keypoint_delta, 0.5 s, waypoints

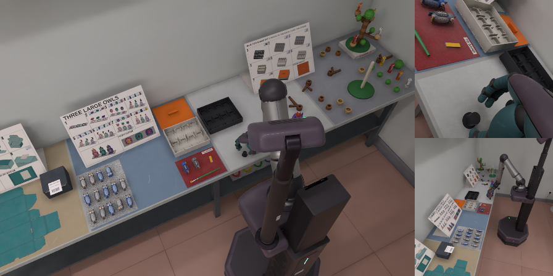R 122 1483 983, 0 100 0, -83 0 56, 42, tips 15 18 124, 24 75 125, 6 75 125, -10 40 66, -21 39 59. Base. Camera 1526, -4 81 58, 100 5 0

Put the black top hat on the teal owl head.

R500525500504499498497499503t500500500i500500500m500501500r500501499l501500499 B500500500
